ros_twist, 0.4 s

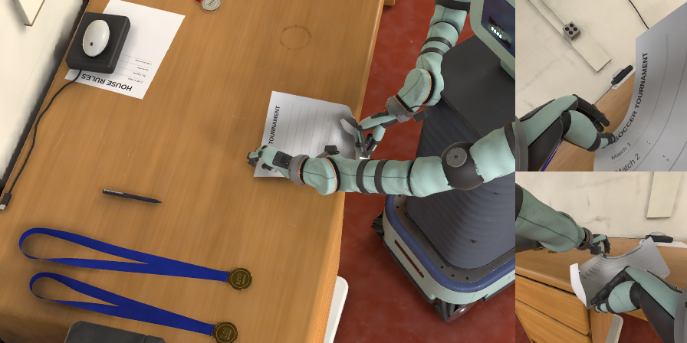R 367 -88 770, 53 50 -69, 73 -68 7, 0, tips 4 37 104, 16 37 104, 5 38 52. L 576 -203 772, 25 -47 -85, -51 68 -53, 12, tips 13 -27 105, 18 -51 105, 3 -52 105. Camera 953 576 2253, -21 -45 -87, -85 52 -6

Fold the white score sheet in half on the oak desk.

right_twist: {linear: {x: -0.001, y: 0.001, z: 0.000}, angular: {x: 0.00, y: 0.00, z: 0.00}}
right_gripper: {position: 0.000}
right_thumb: {thumb_x: 0.000, thumb_y: 0.000, thumb_z: 0.000}
right_index: {index_x: 0.000, index_y: 0.000, index_z: 0.000}
right_middle: {middle_x: 0.000, middle_y: 0.000, middle_z: 0.000}
left_twist: {linear: {x: 0.000, y: 0.000, z: 0.000}, angular: {x: 0.00, y: 0.00, z: 0.00}}
left_gripper: {position: 0.013}
left_thumb: {thumb_x: 0.000, thumb_y: 0.000, thumb_z: -0.003}
left_index: {index_x: 0.000, index_y: 0.000, index_z: 0.000}
left_middle: {middle_x: 0.000, middle_y: 0.000, middle_z: 0.000}
